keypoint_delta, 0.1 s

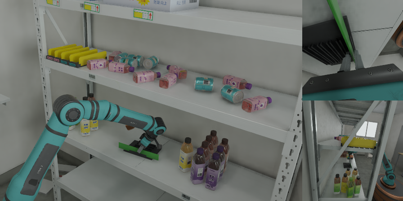R -20 1002 1534, -42 88 21, -44 0 -90, 13. Base. Camera 1043, 2 40 92, 100 -5 0

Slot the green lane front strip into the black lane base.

R500499501495502487506501510 B500500500
